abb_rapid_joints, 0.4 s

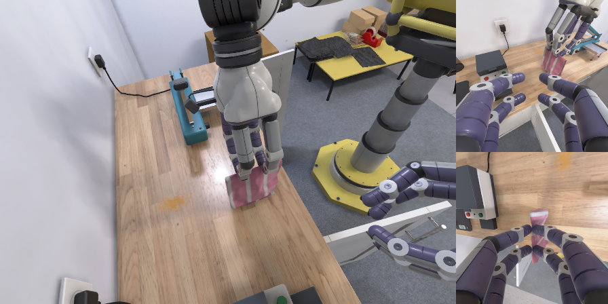R joints 94 11 -69 51 -93 91 -28, 945 -71 1019, 14 30 -94, -35 -88 -33, 0, tips 30 -12 235, 29 12 235, -29 12 235, -29 -13 235. L joints 82 51 -69 101 -91 47 -91, 877 188 1055, 55 -65 -53, -76 -64 1, 33, tips 29 29 235, 29 -29 234, -29 -29 235, -29 28 235. Torso joints 531. Camera 1152 144 1469, -34 -51 -79, -76 64 -8
T_ROB_R: MoveAbsJ [93.7,11.3,-69.3,51.2,-92.8,91.4,-28.1], vmax, fine, tool0;
T_ROB_R: g_MoveTo 0.0;
T_ROB_R: Set_thumb [29.5,-11.7,234.8];
T_ROB_R: Set_index [29.5,12.3,234.7];
T_ROB_R: Set_middle [-29.5,12.4,234.9];
T_ROB_R: Set_ring [-29.5,-12.9,235.2];
T_ROB_L: MoveAbsJ [82.0,50.7,-69.3,101.2,-91.4,46.7,-90.7], vmax, fine, tool0;
T_ROB_L: g_MoveTo 32.5;
T_ROB_L: Set_thumb [29.5,28.9,234.5];
T_ROB_L: Set_index [29.5,-29.2,234.3];
T_ROB_L: Set_middle [-29.5,-28.6,234.7];
T_ROB_L: Set_ring [-29.5,28.4,234.7];
Set_torso [530.5];

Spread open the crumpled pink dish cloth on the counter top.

T_ROB_R: MoveAbsJ [89.4,17.7,-67.8,59.5,-93.1,91.0,-27.2], vmax, fine, tool0;
T_ROB_R: g_MoveTo 0.1;
T_ROB_R: Set_thumb [29.5,18.2,218.8];
T_ROB_R: Set_index [29.5,-30.1,211.0];
T_ROB_R: Set_middle [-29.5,-29.4,211.1];
T_ROB_R: Set_ring [-29.5,29.3,211.2];
T_ROB_L: MoveAbsJ [82.1,50.7,-69.3,101.2,-91.3,46.9,-90.8], vmax, fine, tool0;
T_ROB_L: g_MoveTo 32.1;
T_ROB_L: Set_thumb [29.4,28.5,234.7];
T_ROB_L: Set_index [29.5,-29.2,234.2];
T_ROB_L: Set_middle [-29.5,-29.4,234.7];
T_ROB_L: Set_ring [-29.5,28.7,234.8];
Set_torso [529.1];
